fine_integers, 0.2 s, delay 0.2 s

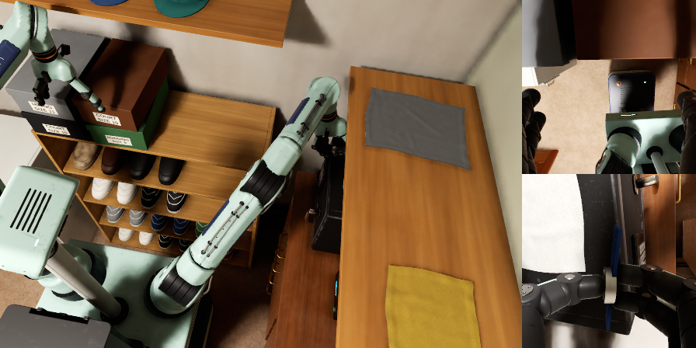R 582 -641 340, -7 -36 -93, 18 91 -36, 5, tips 0 -15 158, 15 13 159, -15 13 159. L 467 219 513, 0 0 -100, 0 -100 0, 152, tips 0 92 177, 15 -91 178, -15 -91 178. Camera -247 -433 1398, 54 3 -84, 16 -98 7
58230,-64057,34048,-2994,-30344,5715,535,0,-1473,15819,1517,1315,15901,-1517,1309,15896,46739,21885,51258,31400,40,7,15230,0,9204,17656,1517,-9065,17799,-1517,-9065,17799

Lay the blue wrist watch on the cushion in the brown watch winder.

49652,-63131,34704,-3695,-30026,6247,0,0,-731,15401,1517,799,15683,-1517,796,15680,40804,18660,51593,31295,-460,680,15230,0,8835,17677,1517,-8865,17799,-1517,-8865,17799
